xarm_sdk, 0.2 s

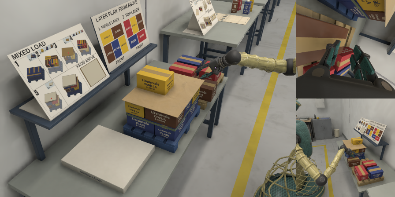R 811 -17 219, 74 18 -65, 63 15 76, 40. Base. Camera 65 1311 1040, 55 -61 -56, -74 -67 0
arm.set_servo_cartesian([810.9, -16.5, 219.4, 130.2, 0.1, 103.3])
arm.set_gripper_position(307)
base.move(0.0, 0.0, 0.0)

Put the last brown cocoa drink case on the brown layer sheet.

arm.set_servo_cartesian([759.5, -28.3, 231.1, 122.2, 0.2, 103.3])
arm.set_gripper_position(612)
base.move(0.1, 0.0, 0.0)
